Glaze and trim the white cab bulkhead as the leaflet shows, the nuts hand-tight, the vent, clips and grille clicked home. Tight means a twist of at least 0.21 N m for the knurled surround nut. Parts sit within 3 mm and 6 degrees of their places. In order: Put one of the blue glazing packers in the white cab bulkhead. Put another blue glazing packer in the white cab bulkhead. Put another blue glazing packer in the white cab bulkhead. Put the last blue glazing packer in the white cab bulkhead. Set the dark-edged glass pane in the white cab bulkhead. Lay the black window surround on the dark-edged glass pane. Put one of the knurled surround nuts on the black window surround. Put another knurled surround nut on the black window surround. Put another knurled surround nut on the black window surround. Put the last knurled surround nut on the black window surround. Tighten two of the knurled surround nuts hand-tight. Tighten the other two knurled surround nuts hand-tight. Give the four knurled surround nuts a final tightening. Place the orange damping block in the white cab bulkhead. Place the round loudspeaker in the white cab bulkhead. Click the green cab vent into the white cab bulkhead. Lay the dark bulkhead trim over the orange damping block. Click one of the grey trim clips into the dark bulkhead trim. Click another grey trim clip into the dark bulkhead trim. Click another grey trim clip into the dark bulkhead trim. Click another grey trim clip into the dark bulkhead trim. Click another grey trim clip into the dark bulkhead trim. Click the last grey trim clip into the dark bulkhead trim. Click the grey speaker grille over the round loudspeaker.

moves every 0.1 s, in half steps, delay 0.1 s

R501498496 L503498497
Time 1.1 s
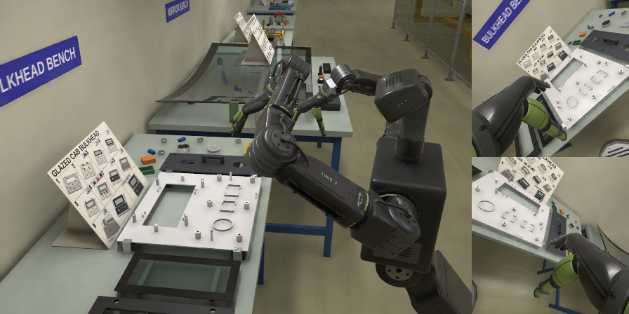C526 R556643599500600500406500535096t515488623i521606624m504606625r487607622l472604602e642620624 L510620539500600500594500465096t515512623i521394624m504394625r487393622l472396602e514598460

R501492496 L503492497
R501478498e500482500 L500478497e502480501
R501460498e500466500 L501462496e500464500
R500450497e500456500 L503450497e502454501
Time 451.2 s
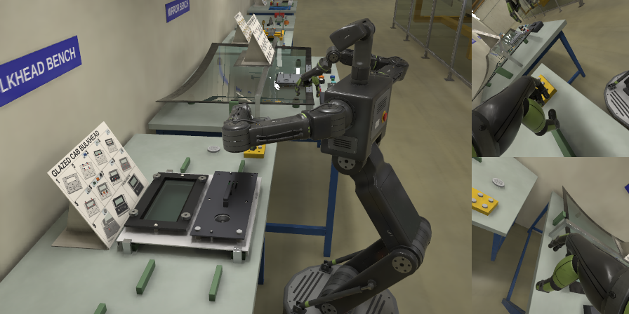C526 R582662763500600500407500537081t515499625i524594626m507595625r490540566l479540559e679627744 L516689668502600503456504410014t517473606i517432607m506457574r490459567l479461560e496635569

L514494604502518501500
L512500600500520500500
L514504594500524500500
L513526577503518500500e517518588
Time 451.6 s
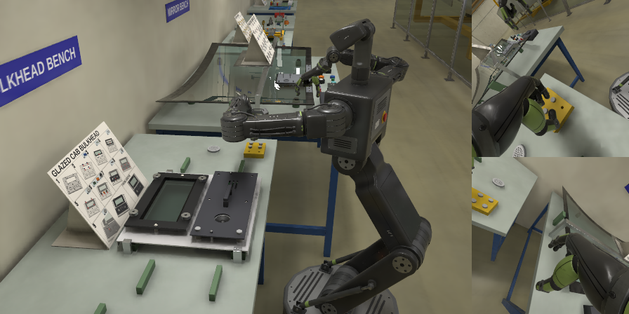C526 R582661763500600500407500537081t515499625i524594626m507595625r490540566l479540559e679628744 L519689692503600502442503418014t517473606i517432607m506457574r490459567l479461560e494637595

L510552556
L506558529
L505550510
L500526500
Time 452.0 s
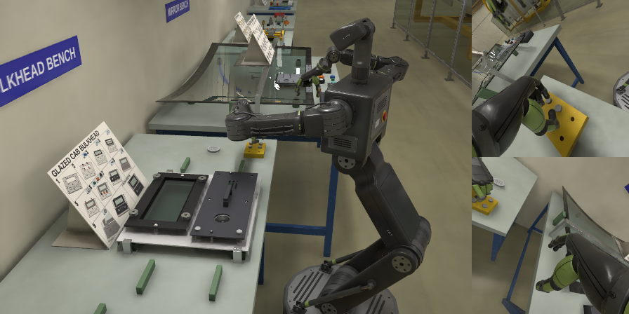C526 R582662764500600500407500537081t515499625i524594626m507595625r490540566l479540559e679627744 L521699703503600503438504422014t517473606i517432607m506457574r490459567l479461560e497643609

L500510497
hold
hold
hold
hold
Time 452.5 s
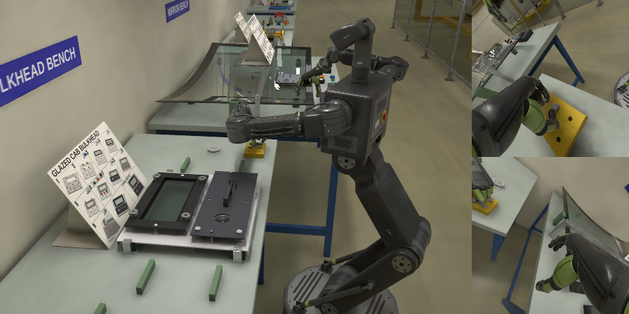C526 R582661763500600500407500537081t515499625i524594626m507595625r490540566l479540559e679627744 L521702703503600503438504422014t517473606i517432607m506457574r490459567l479461560e498645610

hold
hold
L500496494
L501496493
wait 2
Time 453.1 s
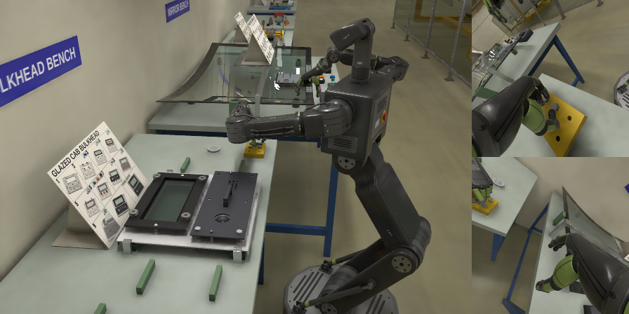C526 R582661763500600500407500537081t515499625i524594626m507595625r490540566l479540559e679627744 L521702702503600503438504422014t517473606i517432607m506457574r490459567l479461560e498645609

hold
L501500496
L502504494499500502500
L504508493
L505508494
L504510495
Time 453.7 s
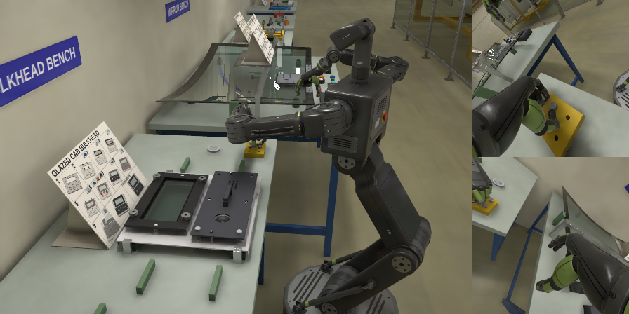C526 R582661763500600500407500537081t515499625i524594626m507595625r490540566l479540559e679627744 L521703702502600503438503422014t517473606i517432607m506457574r490459567l479461560e498645609

L503510497
L503510497
L501508496
L500504497
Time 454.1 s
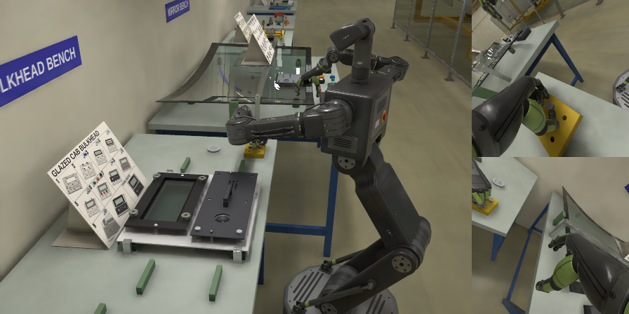C526 R582661763500600500407500537081t515499625i524594626m507595625r490540566l479540559e679627744 L522705702502600502438503421014t517473606i517432607m506457574r490459567l479461560e498647609

L500504497
L501504498
L501504498
L500498497
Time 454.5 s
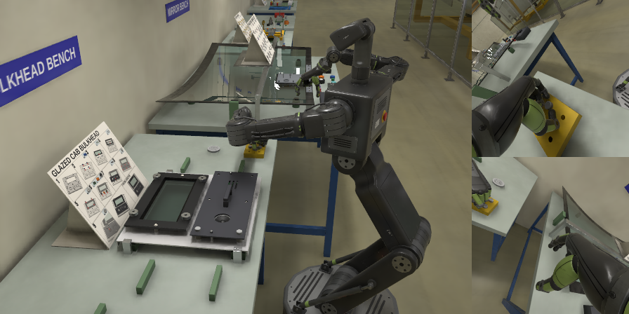C526 R582661763500600500407500537081t515499625i524594626m507595625r490540566l479540559e679627744 L522707701502600503438503421014t517473606i517432607m506457574r490459567l479461560e498648609

Lt500501501
hold
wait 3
Lt500496501i500504501
L503500497
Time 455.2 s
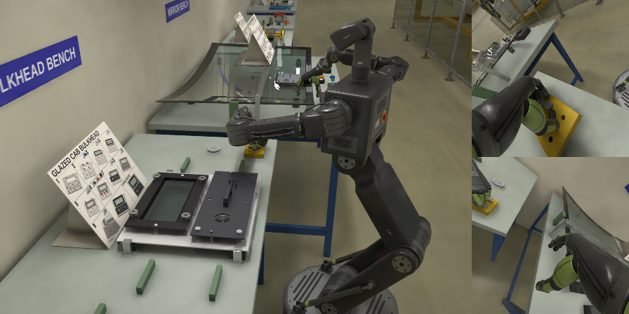C526 R582661763500600500407500537081t515499625i524594626m507595625r490540566l479540559e679627744 L522706701502600502438503421014t517474606i517432607m506457574r490459567l479461560e498647609

Lt500496500i500505500
Li501506500
hold
L501500498t500502500i501505500
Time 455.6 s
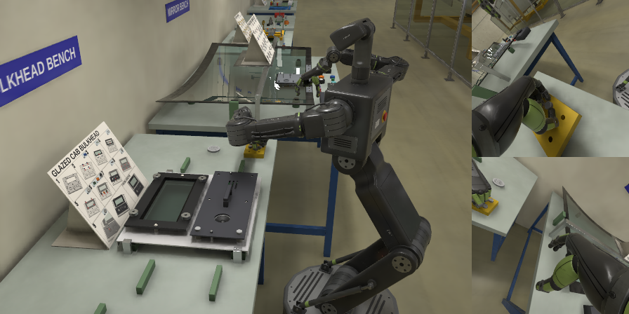C526 R582661763500600500407500537081t515499625i524594626m507595625r490540566l479540559e679627744 L522706701502600502438503421007t517469606i518438608m506457574r490459567l479461560e498647609

Lt500501500i500501499r500500499
L501498496t500498499i500503498m500500498r500500498l500500498
L501492496t501495498i501505497m500500497r500500497l501500497
L503486497m500500497r500500497
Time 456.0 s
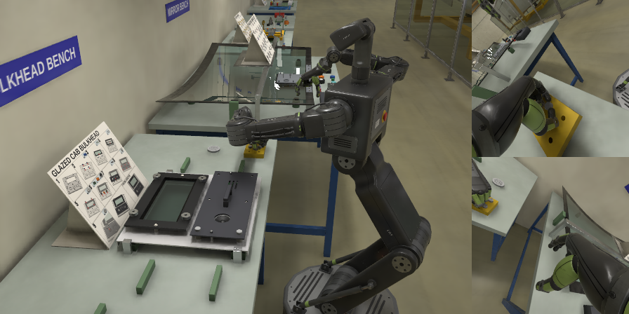C526 R583662763500600500407500537081t515499625i524594626m507595625r490540566l479540559e679627744 L522706702502600502438503421006t517470606i518441607m506457574r490459566l478461559e498648609

L501484498t500498499i500503499m500500497r500500497l501499497
Lt499499499m500500497r500500497
Lm500500497r499500497l500500498
Lm500500497r499499498l500499498
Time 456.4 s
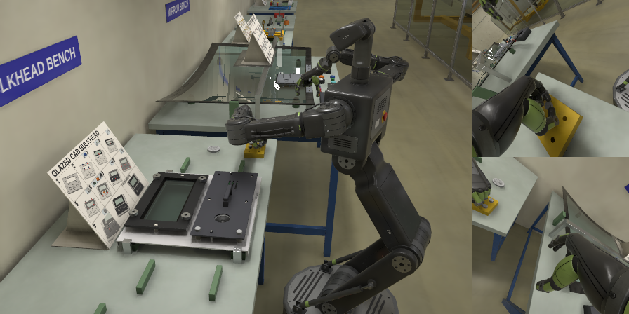C526 R582661763500600500407500537081t515499625i524594626m507595625r490540566l479540559e679627744 L522704701502600502438503421005t518468606i518440608m506456570r491459562l479460556e498647609

hold
L501496498
L501490498
L501482498
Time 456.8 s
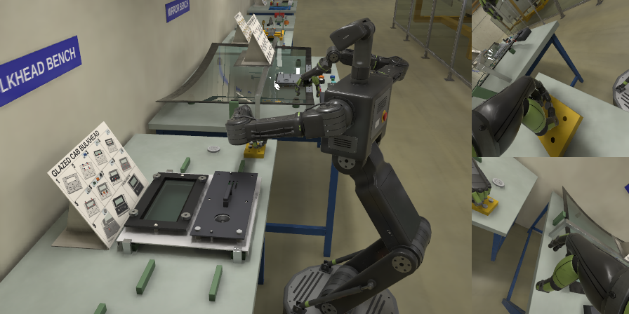C526 R582661763500600500407500537081t515499625i524594626m507595625r490540566l479540559e679627744 L522704702502600502438503421005t518469606i518440608m506456567r490459560l479459554e498647609

L500478497
L498468496
L498452493
L491438479500498500500
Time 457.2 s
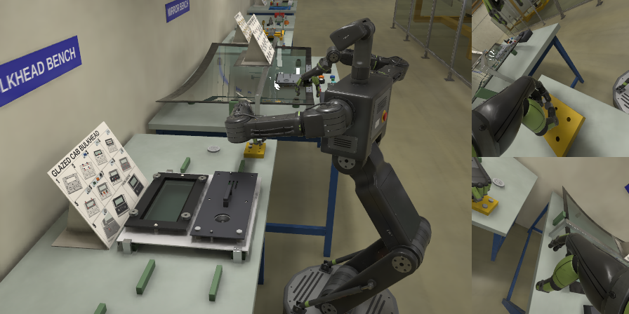C526 R582661763500600500407500537081t515499625i524594626m507595625r490540566l479540559e679627744 L522698701502600503438503421005t518469606i518440608m506457567r490459560l479459554e497644609

L482432456e486462459
L474442435500490500500e484464433
L471468423500478500500e486476415
L468490414500472500500i501504498r500499499e491482406
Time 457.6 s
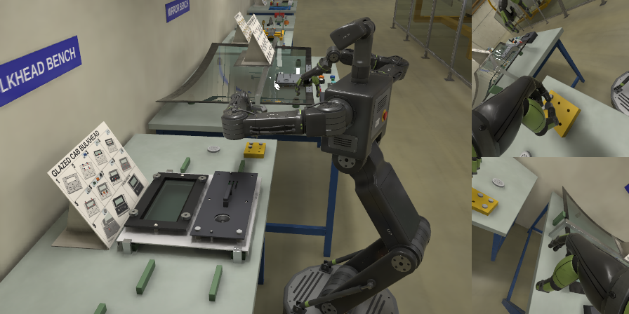C526 R582661763500600500407500537081t515499625i524594626m507595625r490540566l479540559e679626744 L518686691502600503443503418005t518469606i518440608m506457567r490459560l479459554e494637599

L465496406500474500500t499498499i501505498m500499499r500499498l500500499
L464496401498476499500t499497498i501505497m500499498l500500498
L463496399500476500500t500496498i501506497m500499497r500499498
L461500398500476500500i501507496r500499498
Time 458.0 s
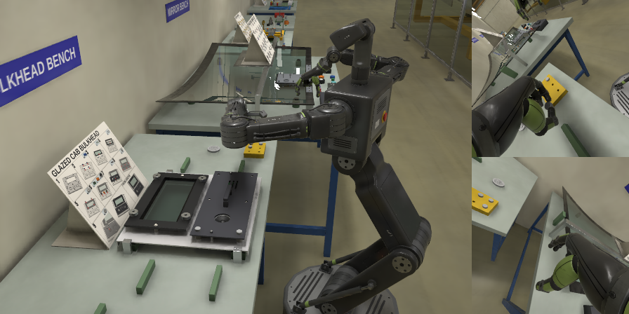C526 R582661763500600500407500537081t515499625i524594626m507595625r490540566l479540559e679627744 L510685671501600503461503408005t517468606i518440608m506456565r490458558l478459552e494634576

L462500396498476499500l500499499e533490397
L464500395498478499500m500500499
L465502393500478500500
L467502395500478500500t499497498i501506497
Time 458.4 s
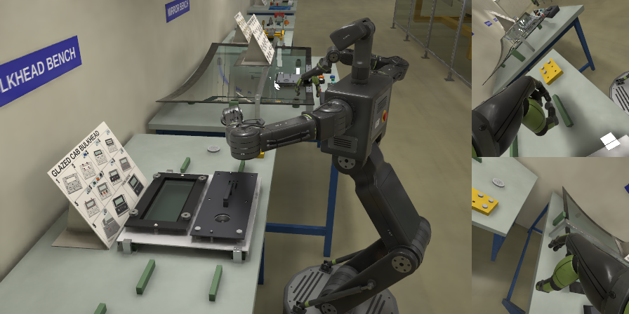C526 R582661763500600500407500537081t515499625i524594626m507595625r490540566l479540559e679627744 L501685648501600504478504403005t518468607i518440608m506455563r490457556l478458551e502633552

L465498393498476499500t499498498r500500499
L462496396498476499500t499497498
L461496398499476502500t499499498i501505497
L460496400499478502500t499500499i501504498m500500501r500500501l501501501
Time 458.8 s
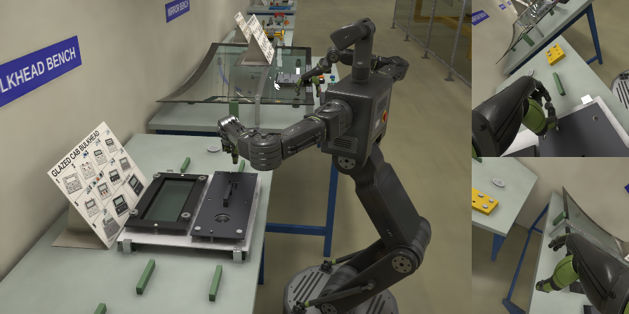C526 R582661763500600500407500537081t515499625i524594626m507595625r490540566l479540559e679627744 L493685625500600504496504400005t517468607i518440608m506455563r490457556l478458551e516632532

L458496398500478500500m500500502r500501502l501501502
L458496401500476500500m500501503r500501503
L460498400498476499500
L463500399498476499500i500503498l500500501e553498469
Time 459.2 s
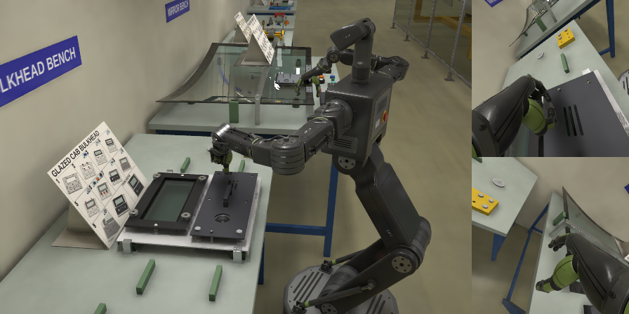C526 R582661763500600500407500537081t515499625i524594626m507595625r490540566l479540559e679627744 L484685603499600504514504401006t517469606i518441608m506456565r490458558l479459553e530629520

L464498398500476500500m500500501e552500471
L467498400500478500500e545500478
L467498406499478502500
L473506427497482500500
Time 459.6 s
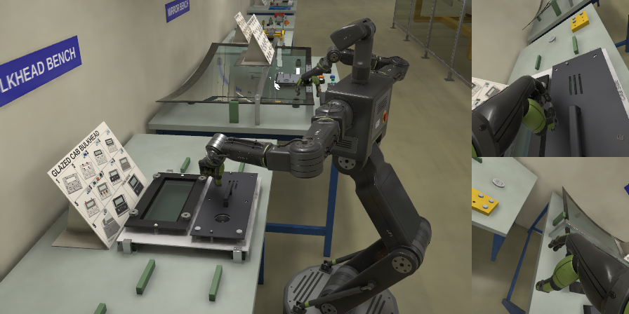C526 R583661763500600500407500537081t515499625i524594626m507595625r490540566l479540559e679627744 L476685581499600504531504405006t517469606i518441608m506456566r490458559l478459554e542629515

L482516456498490499500
L492520485
L497510497
L499500502499500502500
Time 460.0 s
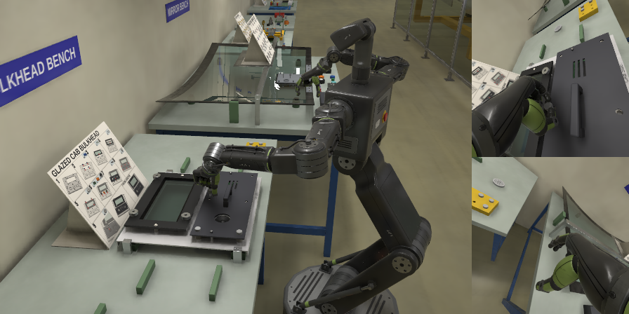C526 R583661763500600500407500537081t515499625i524594626m507595625r490540566l479540559e679627744 L473688573499600503537503407006t517469606i518441608m506456566r490458559l478459554e545628513

hold
hold
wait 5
L502500504
hold
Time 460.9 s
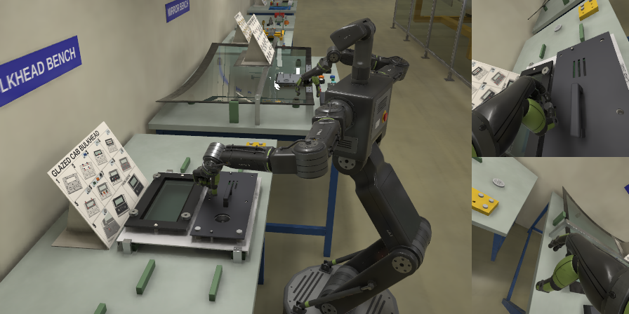C526 R583661763500600500407500537081t515499625i524594626m507595625r490540566l479540559e679627744 L473688573498600503537503407006t517469606i518441608m506456566r490458559l478459554e545628513

hold
hold
L496498502
L492500503
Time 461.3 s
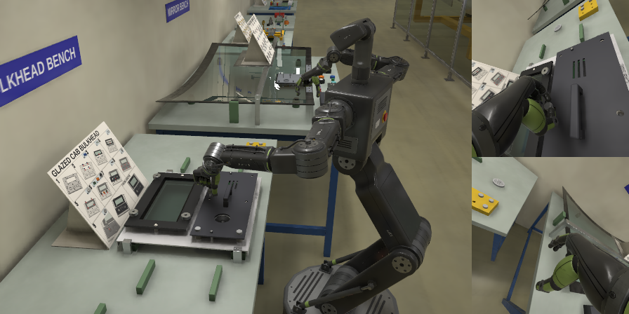C526 R583661763500600500407500537081t515499625i524594626m507595625r490540566l479540559e679627744 L473688573498600503537503407006t517469606i518441608m506456566r490458559l478459554e544628513

L492504503
L496508502
L500510500
L501510498
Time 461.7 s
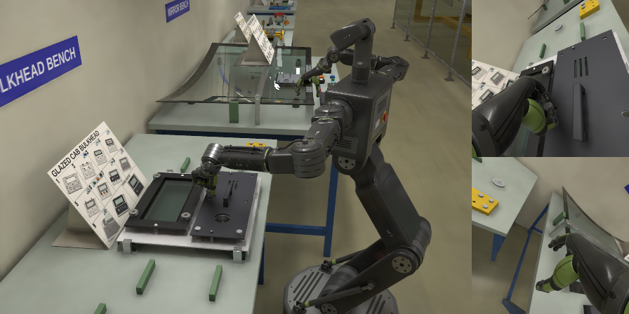C526 R582661763500600500407500537081t515499625i524594626m507595625r490540566l479540559e679627744 L471689574498600503537503407006t517469606i518441608m506456566r490458559l478459554e543628514

L500508500
L499508502
L499508502
L500508500
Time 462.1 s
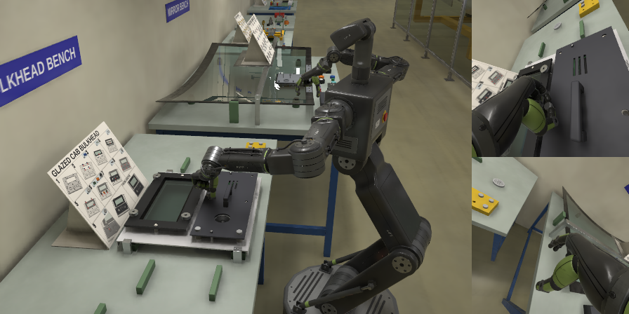C526 R583661763500600500407500537081t515499625i524594626m507595625r490540566l479540559e679627744 L471692574498600503537503407006t517469606i518441607m506456566r490458559l478459554e542628514

L502510501t501498499
L500508503t501497499i500502500
L500498500t501496501i500500502m500500508r500502507l501502506
Lt500496501
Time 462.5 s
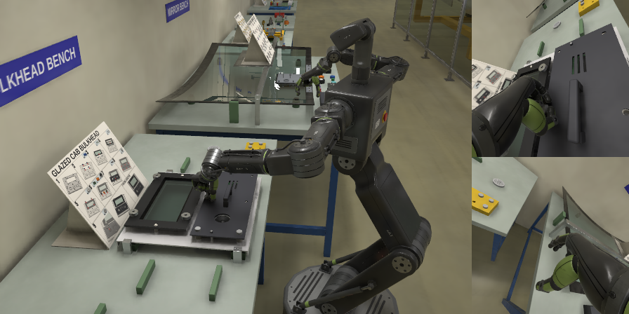C526 R582661763500600500407500537081t515499625i524594626m507595625r490540566l479540559e679627744 L471694574498600503537503407001t518466605i519444606m506456567r490458559l478459554e542628514

Lt500499500i500501500r500501505
Lt500497498i500504498m500500499r500499499l500500499
Lm500500497r500500497
Lt501497499i501503499m500500497r500500497l501500497
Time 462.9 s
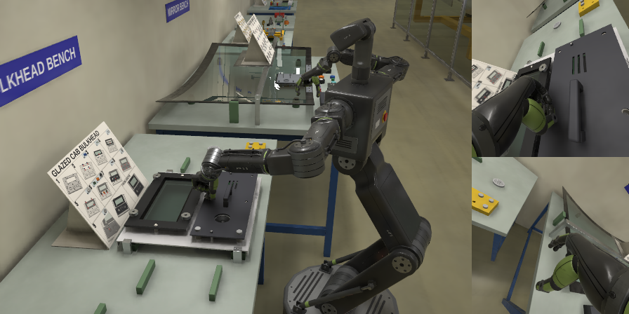C526 R583661763500600500407500537081t515499625i524594626m507595625r490540566l479540559e679627744 L471693574498600503537503407000t518463605i519446607m507456573r490459564l479461558e542628514

L500502500t500500502i500497502m500500502r500500502l500500502
L502506501m500500502r500500502l500500502
L500508503t499502502i499497501m500500502r500500502
L499508502m500500501r500500501l500500501
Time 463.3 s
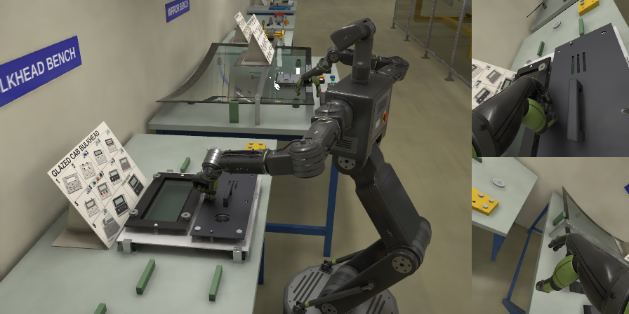C526 R583661763500600500407500537081t515499625i524594626m507595625r490540566l479540559e679627744 L472694574498600503537503407000t518462606i519444608m507457573r490460565l479461559e542628514

L500506500
L500502500
Lm499500501
hold
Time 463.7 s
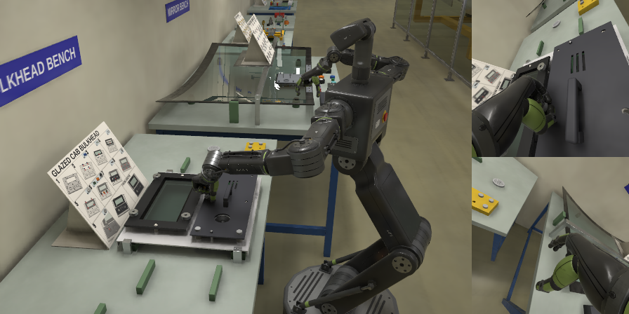C526 R583661763500600500407500537081t515499625i524594626m507595625r490540566l479540559e679627744 L472695574498600503537503407000t518463607i519443608m507457574r490460566l479461560e542628514

hold
Lt499499500
Lt499512500i499489500
Lt499512499
Lt499512500
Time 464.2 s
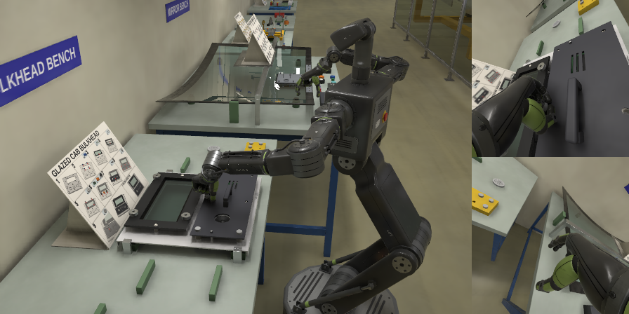C526 R583661763500600500407500537081t515499625i524594626m507595625r490540566l479540559e679627744 L471695574498600503537503407001t517465607i518441608m506457574r490460566l479461560e542628514

hold
Lt500500501
Lt501499500
L500494500t501498500
L500484500
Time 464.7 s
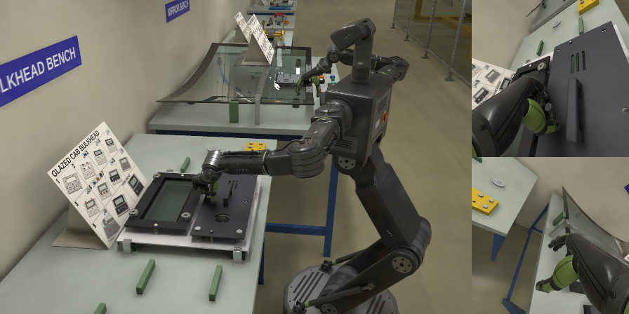C526 R583661763500600500407500537081t515499625i524594626m507595625r490540566l479540559e679627744 L471695574498600503537503407015t517475607i518432608m506457574r490460566l479461560e542628515

L500478503
L498484509
L494490516
L492496522
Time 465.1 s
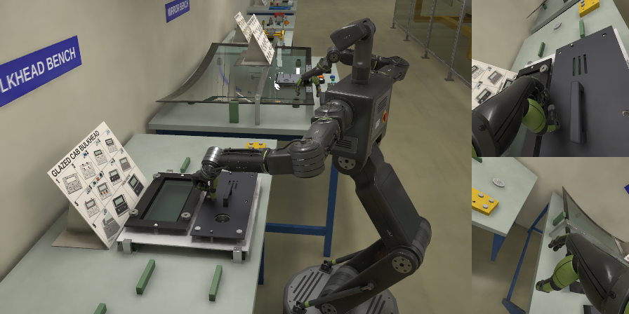C526 R583661763500600500407500537081t515499625i524594626m507595625r490540566l479540559e679627744 L471692574498600503537503407014t517474606i518432608m506457574r490460566l479461560e542628514

L493500520
L497504510
L500506503
L502508501
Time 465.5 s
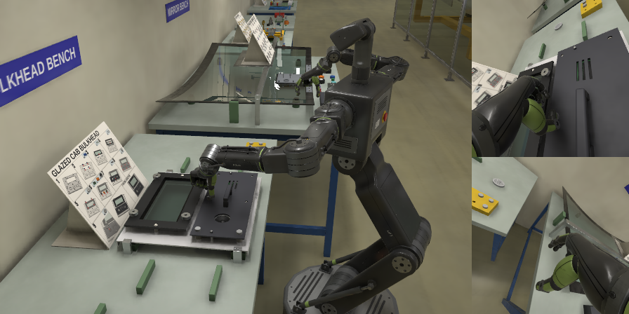C526 R582661763500600500407500537081t515499625i524594626m507595625r490540566l479540559e679627744 L470692578498600503537503407014t517474606i518432608m506457574r490460566l479461560e539629516

L500508500
L500508500
Lt500500501
hold
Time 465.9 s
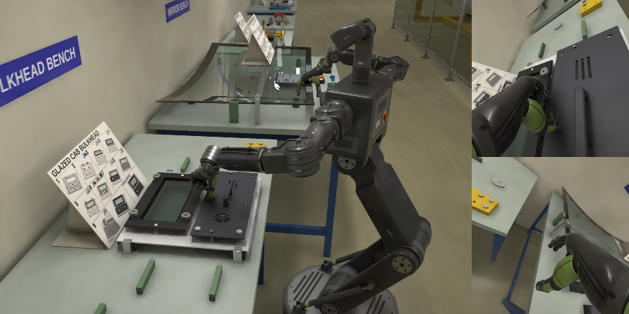C526 R583661763500600500407499537081t515499625i524594626m507595625r490540566l479540559e679627744 L470693578498600503537503407014t517474606i518432608m506457574r490460566l479461560e539629516

hold
L500498500
L500488503
L506480521t500500501
L515478544
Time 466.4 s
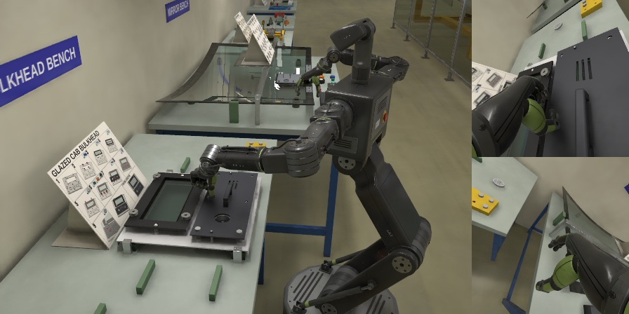C526 R582661763500600500407500537081t515499625i524594626m507595625r490540566l479540559e679627744 L470692579498600503537503407014t517474607i518432608m506457574r490460566l479461560e539629516

L522484572500496500500
L530492594500492500500t500500499
L533496602500492500500
L535498601500494500500
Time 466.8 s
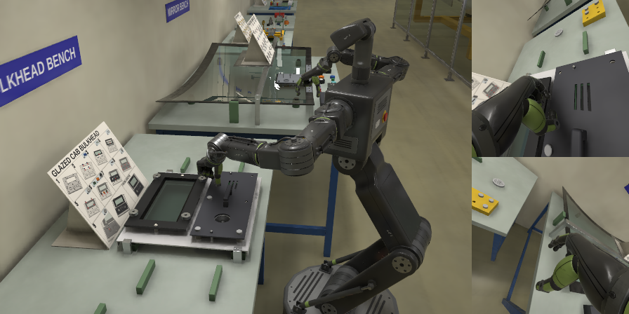C526 R583661763500600500407500537081t515499625i524594626m507595625r490540566l479540559e679627744 L475689595498600502541503409014t517474607i518432608m506457574r490460566l479461560e535629517

L535498604502494501500
L533498605502492501500
L535498607501492498500
L532498604501494498500e429510561
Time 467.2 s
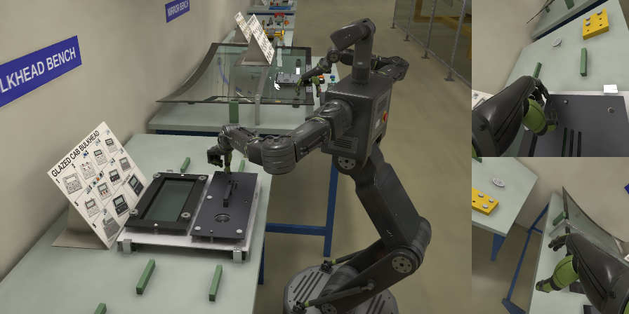C526 R582661763500600500407500537081t515499625i524594626m507595625r490540566l479540559e679627744 L483689618498600502545503411014t517474606i518432608m506457574r490460566l479461560e524631525

L532498604500494500500e429508573
L532498604500494500500e431516583
L535500604502492501500e436520590
L538498604502492501500
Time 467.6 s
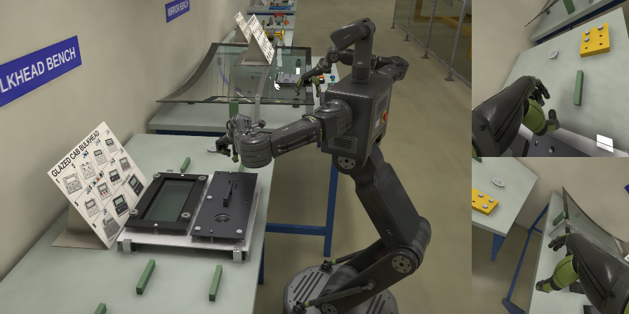C526 R582661763500600500407500537081t515499625i524594626m507595625r490540566l479540559e679627744 L490689642499600502549503413014t517474606i518432608m506457574r490460566l479461560e509634540

L535496601500494500500
L533496602501494498500
L533498602502494501500
L533498602502494501500e475506618
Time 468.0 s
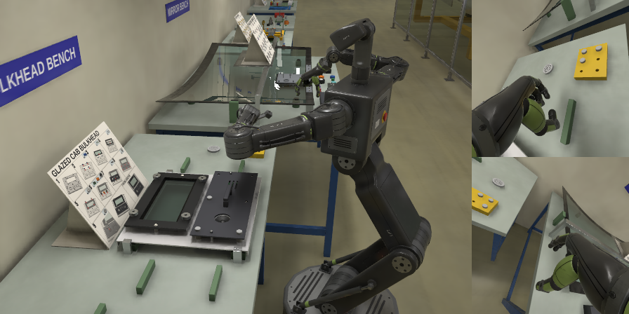C526 R582661763500600500407500537081t515499625i524594626m507595625r490540566l479540559e679627744 L497689665499600502553503415014t517474606i518432608m506457574r490460566l479461560e497638564

L535498604500494500500
L535498601500494500500
L537500601502492501500
L537508595502492501500
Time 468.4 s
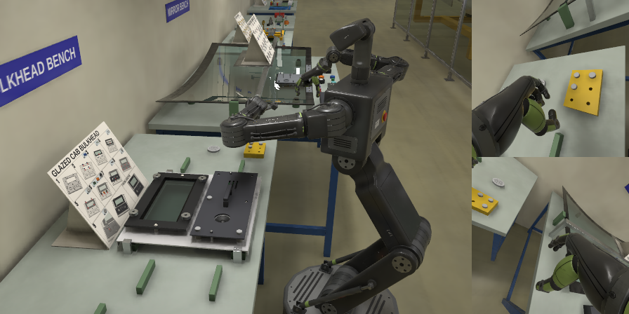C526 R582662764500600500407500537081t515499625i524594626m507595625r490540566l479540559e679627744 L505689688499600502557502418014t517474606i518432608m506457574r490460566l479461560e494640590

L529534577502494501500
L517558554e520530559
L508560525e513528527
L503542503
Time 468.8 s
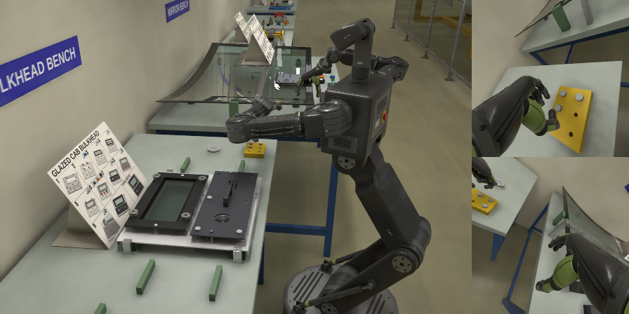C526 R583661764500600500407500537081t515499625i524594626m507595625r490540566l479540559e679627744 L510698704498600502560503420014t517474606i518432608m506457574r490460566l479461560e498645609

L501522496
L501506496
hold
hold
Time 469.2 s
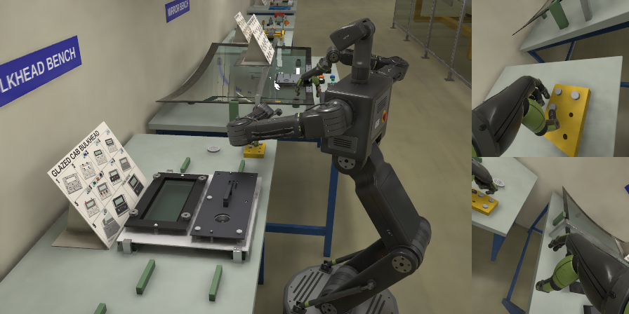C526 R582661763500600500407500537081t515499625i524594626m507595625r490540566l479540559e679627744 L510702704498600503560503420014t517474606i518432608m506457574r490460566l479461560e499648610

hold
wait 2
L500498497
L500498494
hold
